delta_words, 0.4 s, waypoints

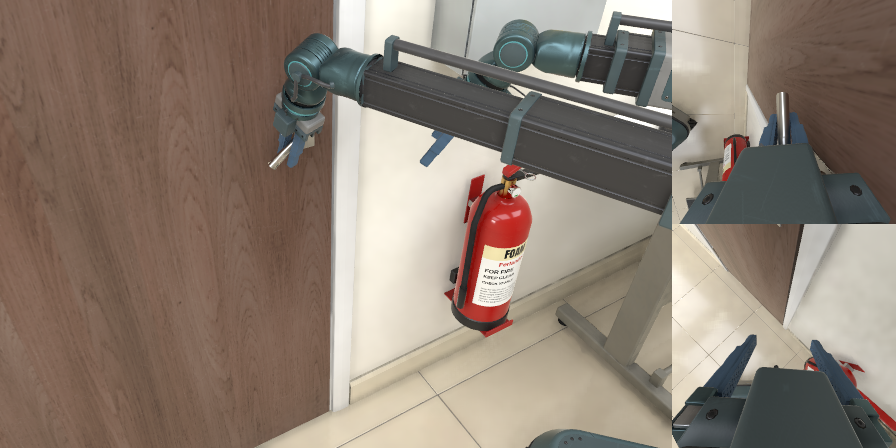R 184 659 987, -43 89 16, 34 0 94, 80. L -78 668 965, -20 93 32, -67 -37 65, 16. Camera 1627, 1 65 76, 100 -1 0

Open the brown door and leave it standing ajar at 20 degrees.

R near 1 tipaway 0 L left 9 up 1 away 10 ccw 2 tipleft 2 close 16
